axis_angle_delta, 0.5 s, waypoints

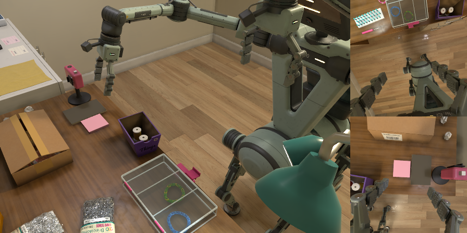R 688 -407 129, 30 -4 -95, -16 -99 -1, 104. L 473 91 332, 0 0 -100, 0 -100 0, 116. Camera 1009 451 680, -47 -63 -62, -80 60 0

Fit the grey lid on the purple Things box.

right position: 0.2 -6.5 -4.1; rotation: -0.02 -0.03 1.00 9.0
